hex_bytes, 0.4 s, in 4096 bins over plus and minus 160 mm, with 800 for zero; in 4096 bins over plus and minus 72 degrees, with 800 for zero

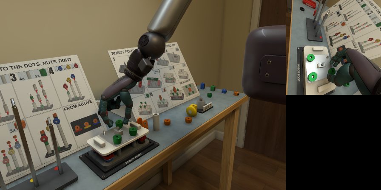R -88 247 515, 1 100 -2, -100 1 -8, 29, tips 15 25 124, 24 69 125, 6 69 126, -10 40 65, -22 39 59. Base. Camera 329, -2 31 95, 100 6 0

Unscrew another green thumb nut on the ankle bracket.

7F780C7FE7FA7FED2FB2E8008008008008008008008008008008008007FE80080D800800800
